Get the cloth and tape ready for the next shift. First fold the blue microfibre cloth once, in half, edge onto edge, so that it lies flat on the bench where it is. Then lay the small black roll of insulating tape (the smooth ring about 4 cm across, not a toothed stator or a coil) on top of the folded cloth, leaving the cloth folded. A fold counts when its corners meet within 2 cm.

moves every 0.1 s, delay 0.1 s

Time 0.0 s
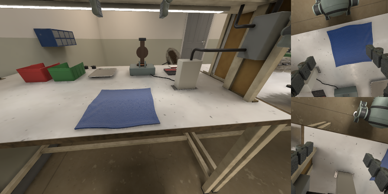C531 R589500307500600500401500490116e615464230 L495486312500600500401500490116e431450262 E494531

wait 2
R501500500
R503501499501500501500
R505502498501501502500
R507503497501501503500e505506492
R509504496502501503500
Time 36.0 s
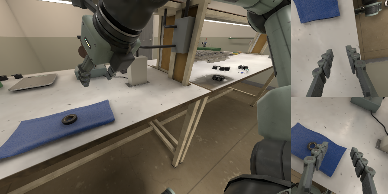C532 R469520317444566550567500574058e579481325 L400529268495599509548510413034e377491184 E470531

hold
hold
hold
hold
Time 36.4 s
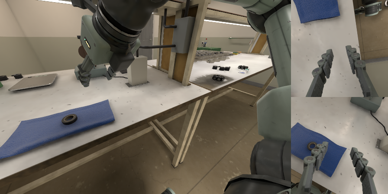C532 R469521317444566550567500574058e579481325 L400529268495599509548510413034e377491184 E470531

hold
hold
hold
hold
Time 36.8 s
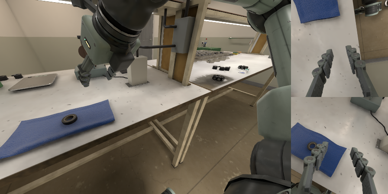C532 R469521317444566550567500574058e579481325 L400529268495599509548510413034e377491184 E470531

done
